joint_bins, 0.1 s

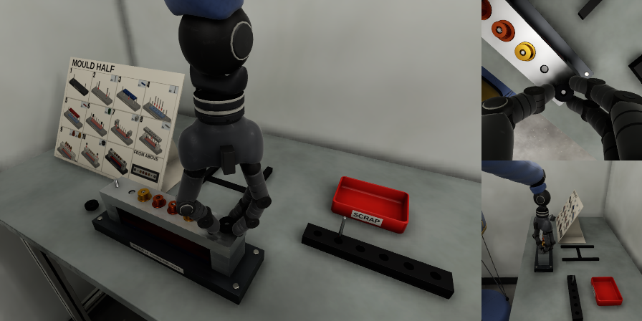R joints 133 45 -128 131 -67 18 -142, 579 -250 127, 0 0 -100, 68 -74 0, 16, tips 0 -20 176, 15 19 177, -15 18 178. Torso joints 606. Base. Camera 319 -420 435, 74 40 -54, 47 -88 -1

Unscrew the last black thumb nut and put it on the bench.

128 128 128 127 128 130 123 4 128 123 130 128 132 130 128 132 130 128 128 128 128
